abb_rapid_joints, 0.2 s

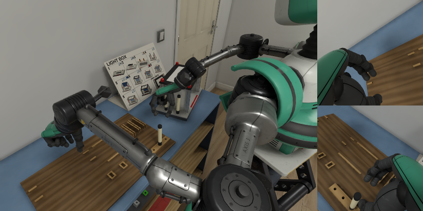R joints 90 -14 -92 86 62 -55 74, 288 336 1079, -24 25 -94, 74 67 0, 32, tips 15 24 124, 24 70 125, 7 71 125, -10 40 66, -21 39 60. L joints 100 128 -85 104 84 -65 6, 239 671 1132, 1 0 -100, -86 -51 -1, 32, tips 15 -23 125, 24 -70 125, 7 -71 125, -10 -40 66, -21 -39 59. Torso joints 354. Base. Camera -204 629 1554, 69 -39 -60, -50 -87 -1
T_ROB_R: MoveAbsJ [90.2,-13.9,-92.0,86.4,62.3,-54.9,73.6], vmax, fine, tool0;
T_ROB_R: g_MoveTo 31.5;
T_ROB_R: Set_thumb [15.3,23.7,124.1];
T_ROB_R: Set_index [24.1,69.9,125.0];
T_ROB_R: Set_middle [6.6,70.5,124.8];
T_ROB_R: Set_ring [-10.2,39.9,66.2];
T_ROB_R: Set_little [-21.2,39.3,59.8];
T_ROB_L: MoveAbsJ [100.4,128.5,-85.0,103.9,84.2,-65.4,5.7], vmax, fine, tool0;
T_ROB_L: g_MoveTo 32.5;
T_ROB_L: Set_thumb [15.1,-22.9,124.6];
T_ROB_L: Set_index [24.0,-70.0,125.3];
T_ROB_L: Set_middle [6.6,-70.8,125.4];
T_ROB_L: Set_ring [-10.1,-40.0,66.0];
T_ROB_L: Set_little [-21.4,-39.5,59.2];
Set_torso [353.7];
Set_base [0.0,0.0,0.0];

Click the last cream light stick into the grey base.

T_ROB_R: MoveAbsJ [85.4,-15.6,-92.6,84.4,57.6,-55.0,73.7], vmax, fine, tool0;
T_ROB_R: g_MoveTo 31.6;
T_ROB_R: Set_thumb [14.5,23.9,124.1];
T_ROB_R: Set_index [24.1,69.8,125.0];
T_ROB_R: Set_middle [6.7,70.5,124.8];
T_ROB_R: Set_little [-21.6,39.2,59.2];
T_ROB_L: MoveAbsJ [100.3,128.6,-85.9,104.1,83.9,-64.7,5.9], vmax, fine, tool0;
T_ROB_L: g_MoveTo 32.6;
T_ROB_L: Set_thumb [15.3,-22.8,124.6];
T_ROB_L: Set_index [24.0,-69.9,125.2];
T_ROB_L: Set_ring [-10.1,-40.0,66.1];
T_ROB_L: Set_little [-21.3,-39.5,59.3];
Set_torso [358.8];
Set_base [-0.1,-0.2,0.0];
